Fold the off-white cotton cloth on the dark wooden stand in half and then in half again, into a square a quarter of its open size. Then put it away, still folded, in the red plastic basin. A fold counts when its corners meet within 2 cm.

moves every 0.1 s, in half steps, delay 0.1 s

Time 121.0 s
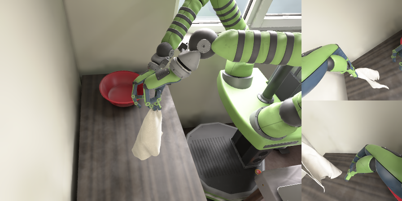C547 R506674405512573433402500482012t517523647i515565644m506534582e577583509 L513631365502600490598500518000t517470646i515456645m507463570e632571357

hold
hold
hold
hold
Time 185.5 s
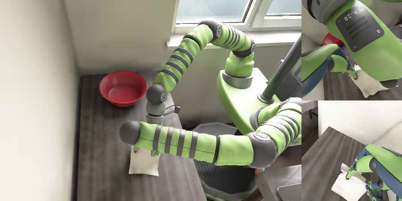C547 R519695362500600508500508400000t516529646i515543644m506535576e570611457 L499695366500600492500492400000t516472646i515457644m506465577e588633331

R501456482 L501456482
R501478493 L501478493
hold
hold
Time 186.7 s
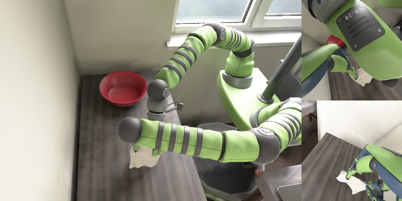C547 R519686358500600508500508400000t516529646i515543644m506535576e572612454 L499686361500600492500492400000t516472646i515457644m506465577e589629332

hold
hold
hold
hold
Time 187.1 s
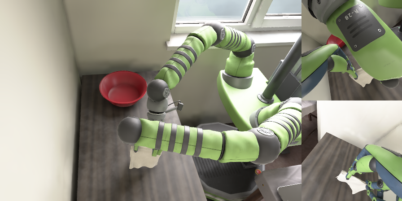C547 R519686358500600508500508400000t516529646i515543644m506535576e572612454 L499686361500600492500492400000t516472646i515457644m506465577e589629332

hold
hold
R502512521 L503512523e494512500
R503528542 L503528542e492518501
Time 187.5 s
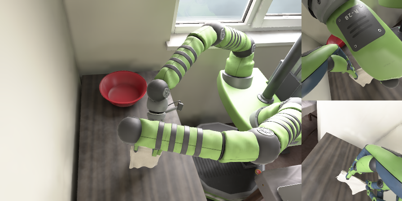C547 R519686358500600508500508400000t516529646i515543644m506535576e572612454 L499686361500600492500492400000t516472646i515457644m506465577e589629332

R502542562 L502542562e488522503
R502550571 L502546571
R503552575 L502550577
R503556579 L503556579
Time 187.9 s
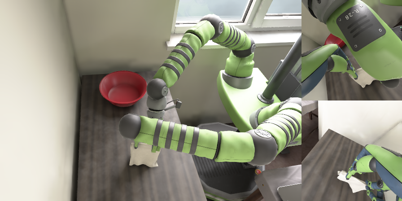C547 R519693368500600508500508400000t516529646i515543644m506535576e569606463 L499693371500600492500492400000t516472646i515457644m506465577e587632333

R503556579 L503556579
R503554579 L502556577
R502552577 L502552577
R503548575 L503548575
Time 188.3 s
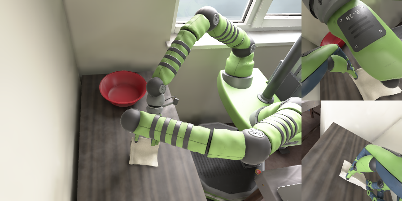C547 R519703381500600508500508400000t516529646i515543644m506535576e566604473 L499703384500600492500492400000t516472646i515457644m506465577e584636335

R502544571 L503544570
R502540566 L502540566
R502540566 L502538566
R503538564 L503536564e478526525
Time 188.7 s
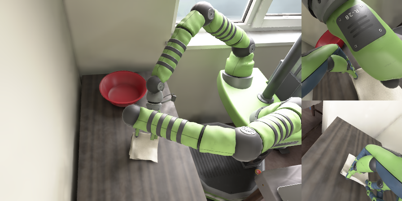C547 R519711393500600508500508400000t516529646i515543644m506535576e563604481 L499711396500600492500492400000t516472646i515457644m506465577e580638339

R501534560 L501534560
R503528553 L503530553
R502518536 L502518536
R501508519
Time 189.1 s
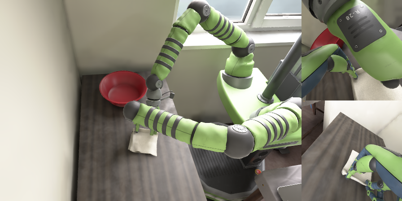C547 R519717402500600508500508400000t516529646i515543644m506535576e560604487 L499717406500600492500492400000t516472646i515457644m506465577e577641343

R502502506
hold
hold
hold
hold
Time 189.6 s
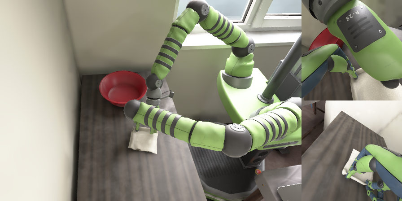C547 R519718404500600508500508400000t516529646i515543644m506535576e560604488 L499718407500600492500492400000t516472646i515457644m506465577e577641343

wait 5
Rm500500497 Lm500500497
Rt500517499i502487493 Lt500483499i503513493
Rt500506500i501500497m500499501 Lt500493500i501500497m500501500
Rt499497500i499513499m500499504 Lt499503500i500488499m500501503
Rt499494500i499515500m500499505 Lt499506500i499486500m500501504
Rt499493500i500515502m500500502 Lt498508500i499486501
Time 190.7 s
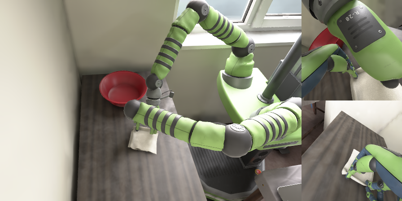C547 R519718404500600508500508400001t516527646i515553643m506534579e560604488 L499718407500600492500492400002t516473646i516447643m506466579e577641343

Ri501506501m500500502 Lt498504500i499494501
Rt499498500m500500501 Lt499502500i500499500
Ri500499500 Lt499500500
L502480499
L501454497
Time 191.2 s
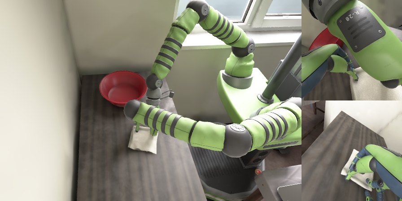C547 R519718404500600508500508400008t516524647i515559644m506534580e560604488 L499718407500600492500492400008t516477647i515440644m506466580e577641343

L501428476500496500500
L501416445500490500500
L502418410500486500500
L504426390503482501500
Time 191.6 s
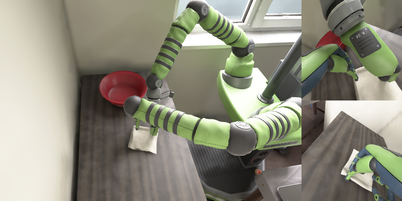C547 R519718404500600508500508400008t516524647i515559644m506534580e560604488 L499708403500600492502492400008t516477647i515441644m506466580e580636342

R499486503 L510440383503478501500e551474442
R494472502 L515452385503472501500e557474439
R478464505 L524466392503466501500m500500501e563472439
R460468508e497502499 L532474400503460501500t500501499e572466439
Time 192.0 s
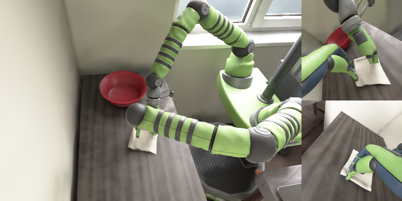C547 R518715404500600508500508400008t516524647i515559644m506533580e561603488 L500696382501600494517494402008t516477647i515441644m506466580e592628329

R450478510e490514498 L537484407503456501500e577466442
R453488511e488518496 L540486409503454501500m500500501e580464447
R467496509 L542488409503454501500t499502499
R483498507 L542488409503454501500
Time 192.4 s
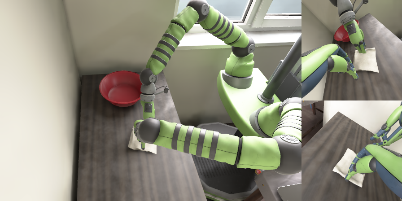C547 R510712405500600508500508400008t516524647i515559644m506533580e560605488 L506694365501600495542495409006t517475647i515441644m506467581e606622319

Rt499499499m500500501 L542490409503454501500m500500501
L542490409503454503500
R501498502m500500502 L543490411503454503500
L542488413503456503500
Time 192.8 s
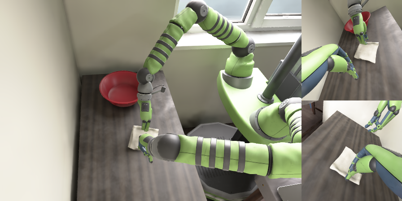C547 R509712405500600508500508400006t516525646i515559644m506533580e559606488 L513692349501600498565498424006t517474646i515441644m506467581e620614314

L536490426503462501500
Rt499497499 L528492443503470501500
L518494466502482499500m500500502
L508496484
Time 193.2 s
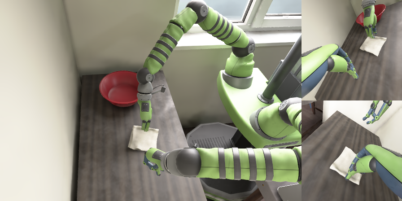C547 R509712405500600508500508400006t516526646i515559644m506533581e559606488 L519691337500600500580500440006t517474646i515441644m506467581e629609313

L503496497500496500500t499503498
hold
hold
Rt499497498
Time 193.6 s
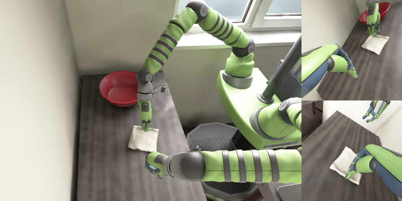C547 R509712405500600508500508400005t516526646i515559644m506533581e559606488 L519691336500600500582500442003t517472646i515441644m506467582e629608313

R501502502500506500500
R501514502500520500500m500501502 Lt498506499
R501526502500528500500
R503534501500524500500 L503498501
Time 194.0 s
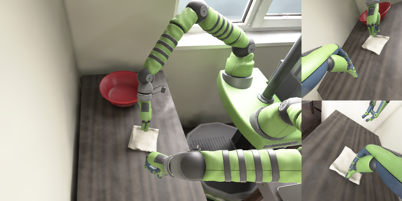C547 R509714405501600508494508401003t517529646i515559644m506534581e560605487 L519691336500600500582500442003t517472646i515441644m506467582e629608313

R501536502
R502528504m500500501
R502516504t499494499
R502508504t498493499m500499500
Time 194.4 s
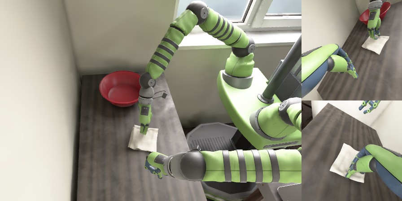C547 R509719405501600508486508401002t517529646i515559643m506534582e559606486 L519691335500600500582500442004t517473646i515441644m506467582e629608313

Rt498492499
R502504504t497492500
Rm500500499
Rt497494500i499502501
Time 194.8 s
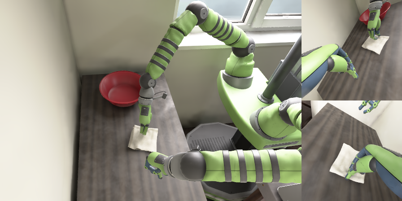C547 R509719405501600507486508401007t516523647i516558643m506533582e559607486 L519691335500600500582500442004t517473646i515441644m506467582e629608313

Rt499499500
Rt500502500i500501500
Rt500506500i500497499m501501498
Rt500509500i501494498m501500496
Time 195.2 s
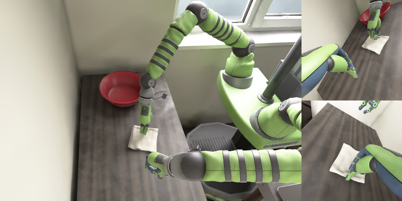C547 R509719405501600507486508401007t516523647i515557642m506533580e559607486 L519691335500600500582500442004t517473646i515441644m506467582e629609313

hold
Rt500509500i501492498m500500496
R502502499t500514500i501489497m500500496
R501502497t500515499i501490497m500500496
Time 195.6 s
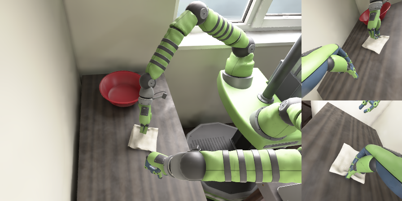C547 R509719405501600508485508401000t516529647i516550641m507534578e559607486 L519691336500600500582500442004t517473646i515441644m506467582e629608313

R502502495t499514499i500492498m500500496 Lm500499500
R501502493i500491497
R501502493t500514499m500500496
R500504494i501490496
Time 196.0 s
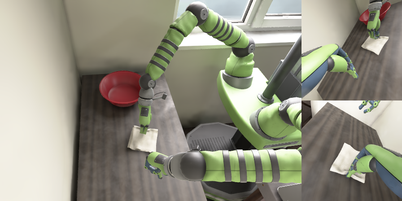C547 R509719404501600508486508401000t516532647i515548641m506534576e559607484 L519691335500600500582500442005t517473646i515441644m506466582e629608313

R500504496m501500496
R500504496
R501502497t500515498
Rm500500496
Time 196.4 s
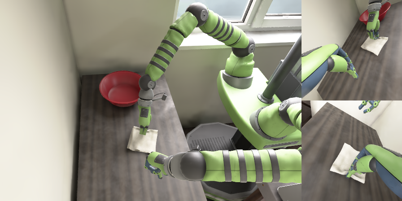C547 R509719403501600508486508401000t516531646i515547641m507534576e559608483 L519691335500600500582500442005t517473646i515441644m506466582e629608313

hold
Rt501516499i502489496m500500496
hold
Rm500500496
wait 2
Rm501500496
hold
R503500503
Rm500500496
Rt500516499
R501498502
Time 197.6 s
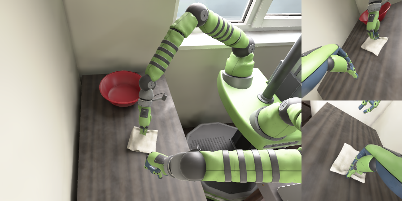C547 R509719403501600508486508401000t516532646i516547642m506534572e559608483 L519691335500600500582500442005t517473646i515441644m506466582e629608313

Rm501500496
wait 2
R501478497
R500456494
R501440491
R501442491
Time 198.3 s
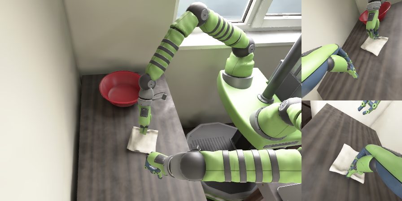C547 R508717402501600508486508401000t516532646i516548642m506534571e560606483 L519691335500600500582500442005t517473646i515441644m506466582e629608313

R502460495 Lm500500501
R502478499
hold
hold
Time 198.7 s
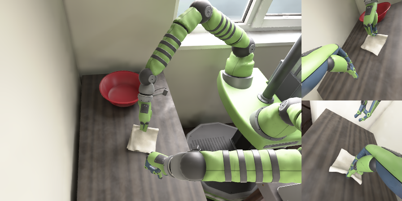C547 R508709401501600508486508401000t516532646i516548642m506534571e562603483 L519691335500600500582500442005t517473646i515441644m506466582e629608313

hold
R500480496
R499462487
R499442481
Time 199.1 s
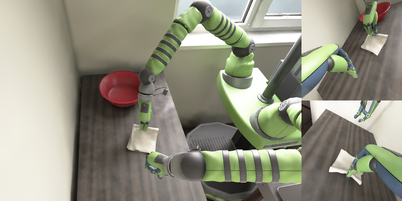C547 R508707400501600508486508401000t516532646i516548642m506534571e563602483 L519691335500600500582500442004t517473646i515441644m506466582e629608313

R498436479
R499438481
R499446483
R500466489
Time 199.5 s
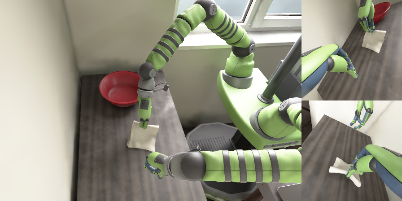C547 R508697396501600508486508401000t516532646i516548642m506534571e566600481 L519691335500600500582500442004t517473646i515441644m506466582e629608313

hold
hold
hold
hold
R502472504498506501500
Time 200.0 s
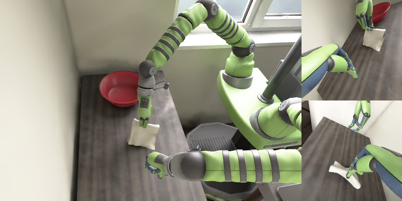C547 R508695395501600508486508401000t516532646i516548642m506534571e567599480 L519691335500600500582500442004t517473646i515441644m506466582e629608313

R501448508498510501500
R497426519497514503500
R491424530499518503500
R486432538499524503500 Lt499505498
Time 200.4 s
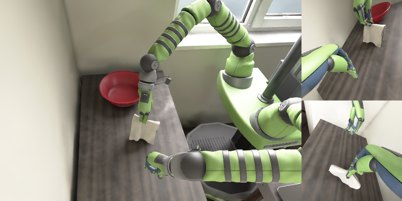C547 R507685397501600507478507403000t516532646i516548642m506534571e571593483 L519691335500600500582500442004t517473646i515441644m506466582e629608313

R482444544498530501500
R480452550498534501500
R475454558496536502500
R472456564497538503500
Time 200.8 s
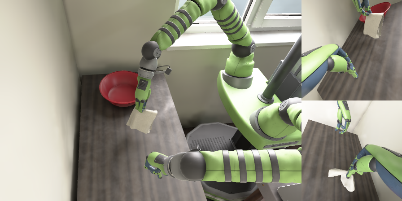C547 R504677404501600506463506407000t516532646i516548642m506534571e575588486 L519691335500600500582500442003t517471646i515441644m506466582e629608313

R468458570497538503500
R465462571499538503500
R461468573498536501500
R455474579498534501500
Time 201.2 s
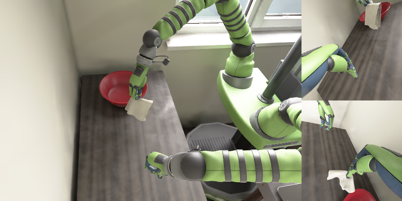C547 R497670416501600504441504420000t516533646i516548642m506534571e581581490 L519691335500600500582500442003t517471646i515441644m506466582e629608313

R448480587499532503500 Lt499506499
R443486591499532503500
R439494593499530503500e496502512
R436498592497530503500e490506508
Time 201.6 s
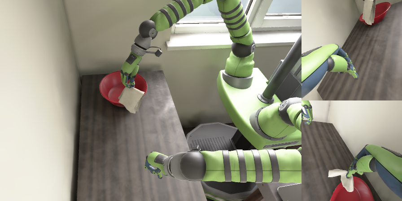C547 R487667431501600502426502432000t516533646i516548642m506534571e582580494 L519691335500600500582500442004t517473646i515441644m506466582e629609313

R436504592499530503500
R439506586499530503500
R443512580498528501500
R445518575498524501500
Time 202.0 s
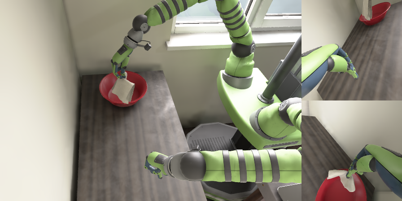C547 R476668446500600501416501446000t516533646i516548642m506534571e580582495 L519691335500600500582500442004t517473646i515441644m506466582e629609313

R446524568499520503500i501488495 Lm500500499
R454526561499516503500 Lm500500499
R462524549499512503500t500516498 Lm500499500
R476516532m500500496 Lm500500501
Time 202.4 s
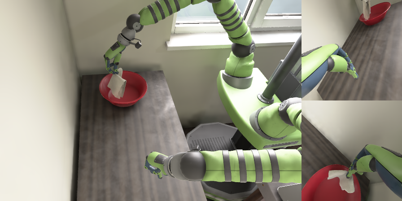C547 R467673456500600500411500455000t516533646i516548642m506534571e575585497 L519691335500600500582500442004t517473646i515441644m506466582e629609313

R489508515500504500500
Ri502487495
Rt501516499m501501497
Rm501501497
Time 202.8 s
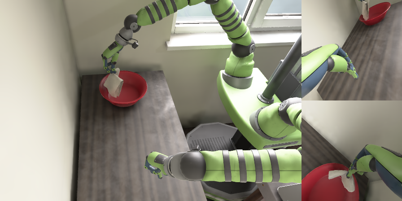C547 R466674458500600500410500457000t516533646i516548643m506534570e574586497 L519691335500600500582500442004t517473646i515441644m506466582e629609313

Rt500516499i501486494
hold
hold
Lt498505499
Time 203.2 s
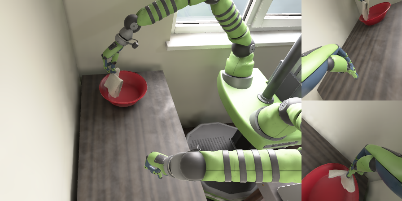C547 R466674458500600501410500457000t515534646i515548643m506534570e574586497 L519691335500600500582500442004t517473646i515441644m506466582e629609313

hold
hold
Lt499504499
hold
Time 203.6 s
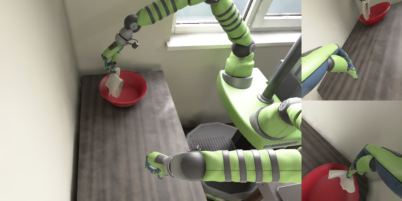C547 R466674458500600501410500457000t515534646i515548643m506534570e574586497 L519691335500600500582500442005t517474646i515441644m506466582e629609313

hold
hold
hold
hold
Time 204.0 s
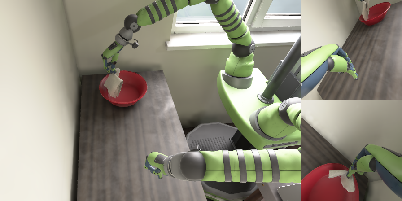C547 R466674458500600501410500457000t515534646i515548643m506534570e574586497 L519691335500600500582500442005t517474646i515441644m506466582e629609313

hold
hold
hold
hold
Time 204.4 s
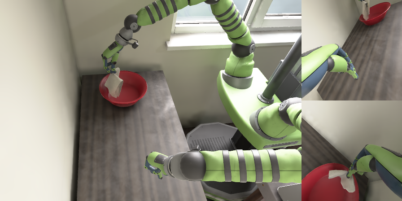C547 R466674458500600501410500457000t515534646i515548643m506534570e574586497 L519691335500600500582500442005t517474646i515441644m506466582e629609313

hold
hold
hold
hold
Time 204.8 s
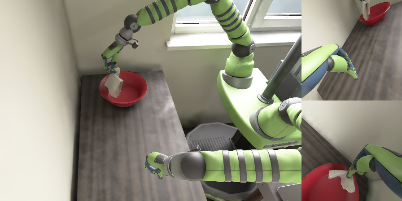C547 R466674458500600501410500457000t515534646i515548643m506534570e574586497 L519691335500600500582500442005t517474646i515441644m506466582e629609313

hold
hold
hold
hold
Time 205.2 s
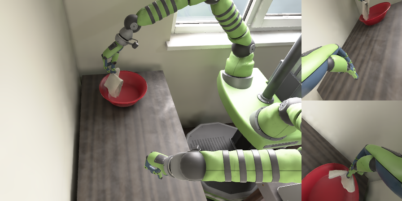C547 R466674458500600501410500457000t515534646i515548643m506534570e574586497 L519691335500600500582500442005t517474646i515441644m506466582e629609313

R503522503
R504544505
R509562507
R515566509
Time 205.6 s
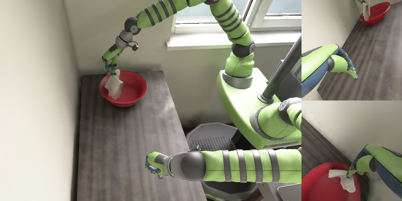C547 R466680458500600501410500457000t515534646i515548643m506534570e573587497 L519691335500600500582500442005t517474646i515441644m506466582e629609313

R522564512
R528562516
R533558517
R536556519
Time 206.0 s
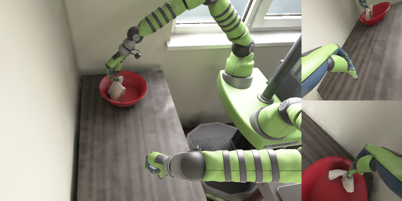C547 R469690460500600501410500457000t515534646i515548643m506534570e572588498 L519691336500600500582500442005t517474646i515441644m506466582e629609313

R539554521
R541552520
R541548520
R542546522
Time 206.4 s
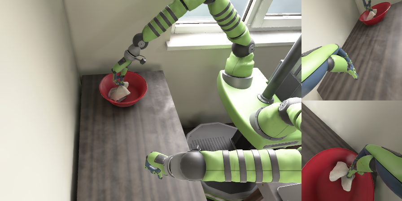C547 R477700463499600500410500457000t515533646i515548643m506534570e571588502 L519691335500600500582500442005t517474646i515441644m506466582e629609313

R542542522
R543540521
R542538522
R541536520
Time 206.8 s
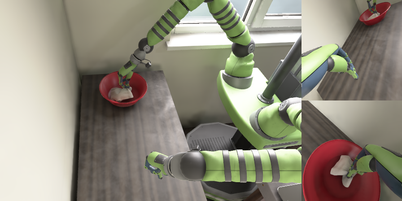C547 R484708467499600501410500457000t515534646i515548643m506534570e572588506 L519691336500600500582500442005t517474646i515441644m506466582e629609313

R541534520
R537530517
R527520513
R514510507
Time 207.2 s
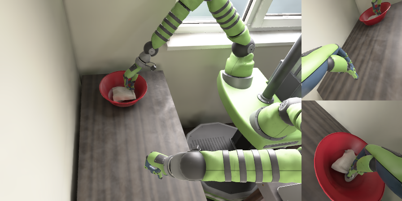C547 R489713469499600500410500457000t515534646i515548643m506534570e571588508 L519691336500600500582500442005t517474646i515441644m506466582e629609313

hold
hold
hold
R498474501
R495448498
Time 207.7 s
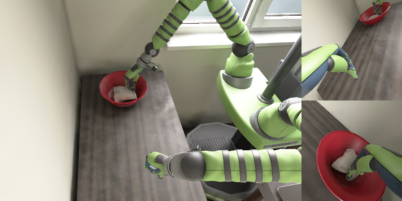C547 R490713470500600500410500457000t515534646i515548643m506534570e572587509 L519691336500600500582500442005t517474646i515441644m506466582e629609313

R490422496
R490410496
R490404498
R495402498
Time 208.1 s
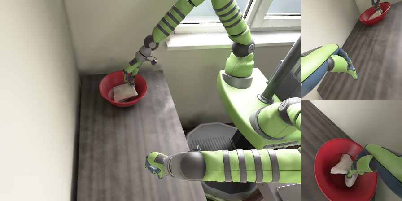C547 R488699469500600500410500457000t515534646i515548643m506534570e578582508 L519691336500600500582500442005t517474646i515441644m506466582e629609313

R500398500
R508394503
R514390507
R522390512
